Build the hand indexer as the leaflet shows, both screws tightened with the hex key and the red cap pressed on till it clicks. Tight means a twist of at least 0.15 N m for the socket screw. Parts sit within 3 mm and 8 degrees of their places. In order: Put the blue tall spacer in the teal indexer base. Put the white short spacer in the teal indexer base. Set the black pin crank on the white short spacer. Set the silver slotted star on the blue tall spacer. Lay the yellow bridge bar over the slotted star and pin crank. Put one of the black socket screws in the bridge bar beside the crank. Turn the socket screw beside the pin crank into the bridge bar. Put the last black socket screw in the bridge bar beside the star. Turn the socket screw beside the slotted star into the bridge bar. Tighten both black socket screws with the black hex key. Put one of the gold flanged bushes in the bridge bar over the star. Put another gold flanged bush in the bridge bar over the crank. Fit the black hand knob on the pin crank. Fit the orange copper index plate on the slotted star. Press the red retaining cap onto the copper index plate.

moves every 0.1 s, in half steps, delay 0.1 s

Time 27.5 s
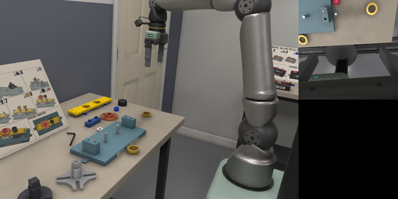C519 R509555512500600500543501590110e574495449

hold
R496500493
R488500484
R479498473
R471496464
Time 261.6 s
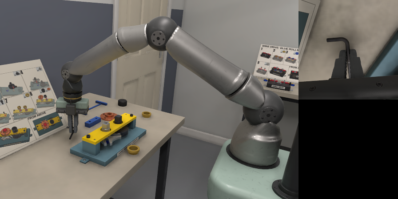C519 R436617476500600500600500506006e510519447

R505426497
R503428498
R505432497502498499500
R510458494509492495500
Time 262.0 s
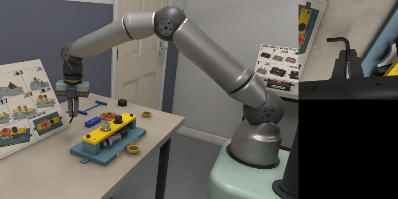C519 R437601475500600500600500507006e515511445

R514484492518484491500
R515496491523478488500
R516496492523478488500
R516496492523478488500
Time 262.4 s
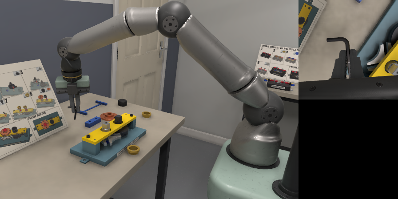C519 R440597473505599514598492519006e517508439

R516494492523478488500
R515494491522478489500
R516494492522478489500
R514494492523478488500
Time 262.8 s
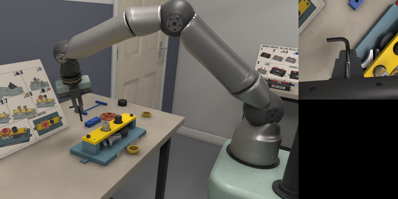C519 R443595472509594532592479533006e518507431

R513492490524480490500
R513494490523480491500
R515494491522478489500
R514494492523478488500
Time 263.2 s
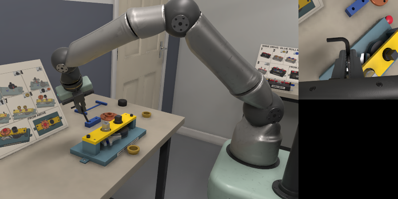C519 R446594470510587548585468542006e520506423

R513494490523478488500
R513494490523478488500
R514492492522480489500
R513492490522480489500
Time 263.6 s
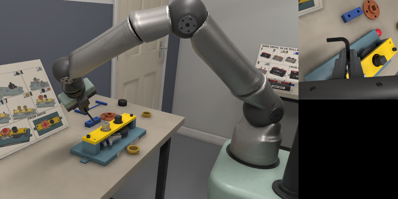C519 R449592468507575565572451549006e522505414

R513492490523478491500
R513492490524478490500
R511490491523478488500
R510492489523478488500
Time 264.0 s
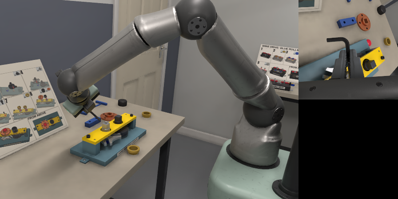C519 R452590466500562578559437550006e526505406

R512494488522480489500
R511494487522480489500
R509492488523478491500
R512492488524478490500
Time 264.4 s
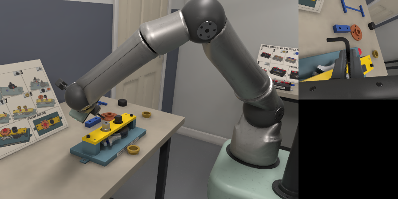C519 R454589463491549587545424547006e529505398

R513492487523478488500
R512494486522480489500
R512494486522480489500
R511492487523478488500
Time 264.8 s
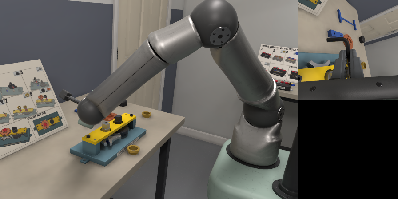C519 R457587460480534592531413539006e533507390

R509492488524478490500
R509492488523478491500
R510492485522478489500
R510492485522480489500
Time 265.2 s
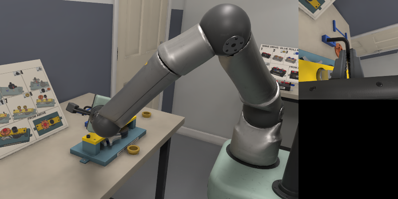C519 R459585457466520592518405527006e537509382

R509492483523480491500
R509492483523478488500
R511492484523478488500
R510494485523478491500
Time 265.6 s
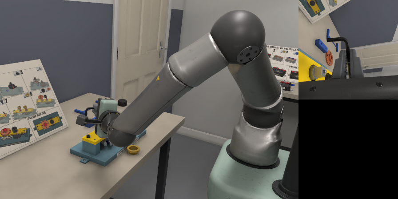C519 R461584454454509588507401514006e542511375

R507498484521480492500
R505518490513488494500
R502538496e488538479
R500544500e482540483
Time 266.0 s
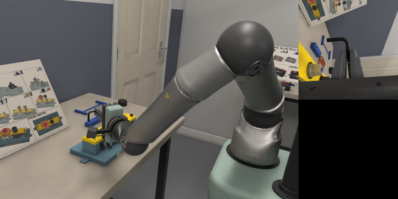C519 R462586451442500582500400500006e544516370

R501538502e484534489
R501530502
R500520500
R500510500
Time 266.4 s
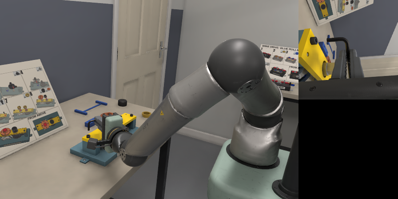C519 R462594451442500582500400500006e541523367

hold
hold
R497504499
R496508500
R497510499
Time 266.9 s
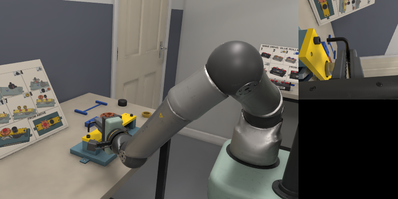C519 R462595451442500582500400500006e540525367

R500510500
R500508500
hold
hold
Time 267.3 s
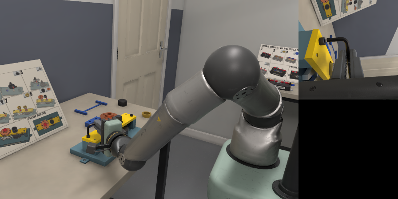C519 R462597451442500582500400500006e539527366

hold
R500502500
hold
R499502498
hold
